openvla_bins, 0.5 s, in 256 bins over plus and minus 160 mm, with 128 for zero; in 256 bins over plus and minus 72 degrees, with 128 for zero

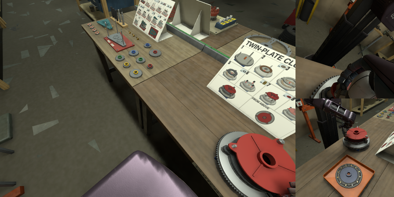R 425 294 348, -1 58 82, -99 11 -9, 10, tips 13 27 104, 20 49 104, 5 51 105, -8 34 51, -18 33 45. Base. Head 50 55. Camera 1431, 0 -58 -82

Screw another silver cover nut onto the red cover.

127 128 129 128 161 174 0 128 128 128 128 128 128 128 128 128 128 128 126 128 129 127 128 128 128 128 128
